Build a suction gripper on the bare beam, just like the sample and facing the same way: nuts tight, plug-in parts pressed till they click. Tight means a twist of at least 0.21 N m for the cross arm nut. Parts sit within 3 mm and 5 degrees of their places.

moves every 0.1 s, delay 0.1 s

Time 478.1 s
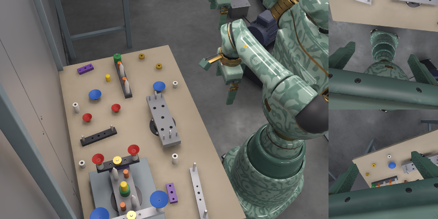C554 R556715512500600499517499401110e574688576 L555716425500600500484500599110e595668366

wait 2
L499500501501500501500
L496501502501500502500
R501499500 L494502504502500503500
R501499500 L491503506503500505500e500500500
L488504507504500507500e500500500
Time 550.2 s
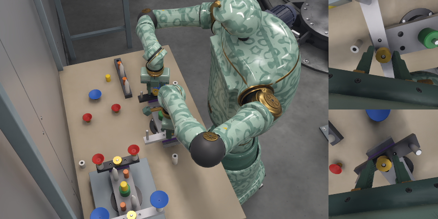C554 R497782475499600501600501497038e490745544 L514783427500600501519500598038e535703362

R501500500501460500500 L501499500500462500500
R501500500501446501500 L502499500500447500500
R501500500500443500500 L502499500500443500500
R501499500500442500500 L501499501500442500500
R501499500500442500500 L500500500500442500500
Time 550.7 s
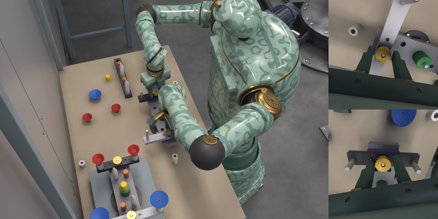C554 R497783475499600501578500563038e489738545 L514782427500600500452500588038e535706361

R501499500500442500500 L500500500500443500500
R501500500500442500500e500487501 L501500500500442500500e499505498
R501500500500443500500 L501500500500442500500
R501500500500443500500 L501499501500443500500
R500499500500442500500 L501499500500443500500
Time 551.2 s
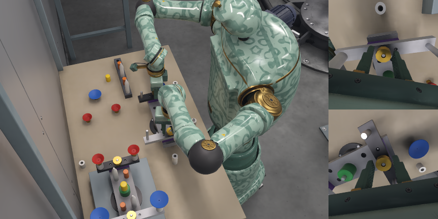C554 R498783475499600501481499598038e489730546 L514782427500600500400500498038e534710360

R500499500500442500500 L500500500500443500500
R501499500500443500500 L501500500500442500500
R501500501500443500500 L501500501500442500500
R501500501500443500500 L501500500499443500500e499508498
R501499500501442500500 L500500500499443500500
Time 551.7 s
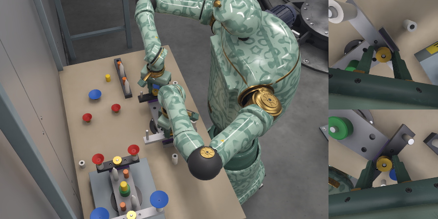C554 R497783475499600501404499529038e490722546 L514782427500600501455501411038e534715358

R501499500501442499500e501491498 L500500501500443500500
R500499500500442499500 L501499500500442500500
R500500500500442499500 L501500500499442500500
R501500500500443500500 L501500501499443500500
R501500500500443500500 L500500500500442500500e500509498
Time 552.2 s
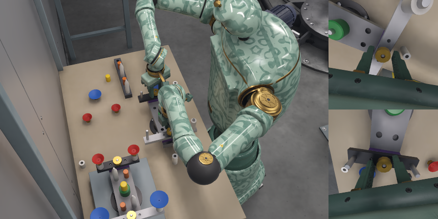C554 R497783475500600501429501429038e490716545 L514782427500600501557500418038e534721357

R501500500500443499500 L501500500500442500500
R501499500500442499500 L501500500500443500500
R500499500500442500500 L501499501499443499500
R500499501500449500500 L501500500499450499500
R501500501501461500500 L500500500500461500500
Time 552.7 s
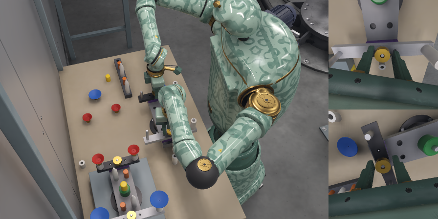C554 R497782475499600501529501404038e492710544 L514782427500600501599500512038e533727357

R500500500500474500500 L500500500500473500500
R501500500500484500462 L501499500500484500462
R500499501500492500500 L501500501500492500500
R501499500
L502500501
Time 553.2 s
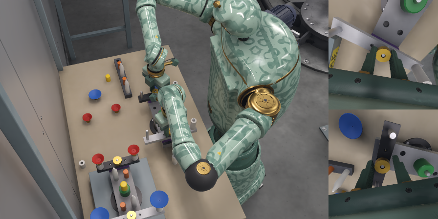C554 R497783475499600501569501428038e492708543 L514782427500600501583500556027e533730357

R501500500500500500500
hold
hold
R502500499500515500500 L502500501500515500500
R502500499500537500500 L502500501500538500500
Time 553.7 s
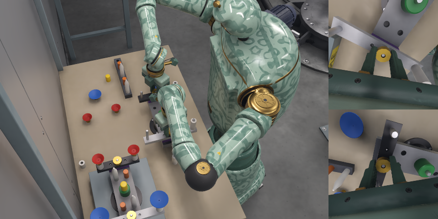C554 R497782475499600501569501428027e492708543 L514782427500600500583500556027e533730357

R502500499500552500500 L502500501501553500500e501485501
R502499499500556500500 L502500501501557500500
R502499499500557501500 L502500501500557500500
R502499500500557501500 L502500501501557500500
R502499500500557501500 L502500501501558500500
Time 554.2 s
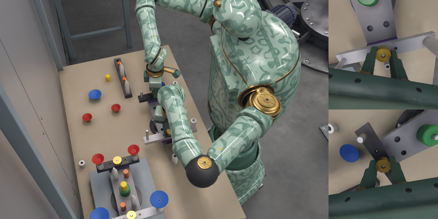C554 R497783475500600501488501401027e491712544 L514782427500600500596500472027e533724357

R502499500500557501500e497515502 L502500501500558500500
R502499500500558501500 L502500501500558500500
R502499500499558500500 L502500501501557500500
R502499501499557501500 L502500501501557500500
R502499501500557501500 L502500501501557500500
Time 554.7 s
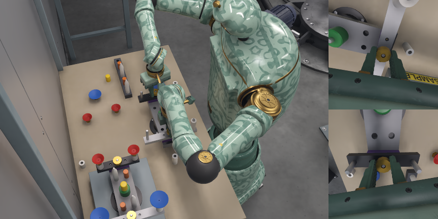C554 R497783475500600501408500461027e490719545 L514782427500600500522500403027e534718358

R502499501500557500500 L502500500501557500500e502487502
R502499501500557500500 L502500500501557500500
R502499501500558501500 L501500500501556500500
R503499501500558501500 L501500500500556500500
R503499501500557501500 L501500500500556500500
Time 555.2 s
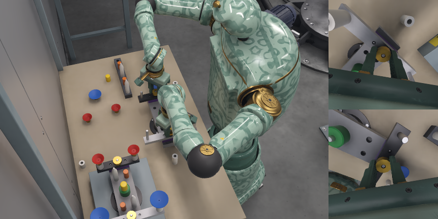C554 R497783475500600501421499561027e489725546 L514782427500600500425500433027e534712359

R503499501500557500500 L501500500501556500500
R503499500500557500500 L501500500500557500500
R503498500500557500500 L501500500500557500500
R503498500499557500500 L501499500500556500500
R503498500499557500500 L501499500500556500500
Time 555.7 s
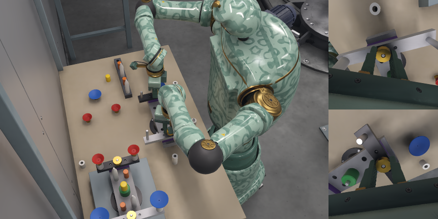C554 R497783475499600501514499599027e489732546 L514782427500600500406500533027e534709360

R503498499499558500500 L501499500500556500500e501490504
R502498499499558500500 L501499500500556500500
R502498499499557500500 L500499500500556500500
R502498499499557500500 L500499500500556500500
R502498499499543500500 L500499500500542500500
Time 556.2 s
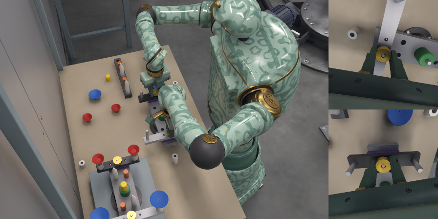C554 R497783475499600502593500536027e490741545 L514783427500600500482500598027e535704361

R501498499499520500500 L500499500500519500500
hold
hold
R501498499499500500511 L500499500500500500511
hold
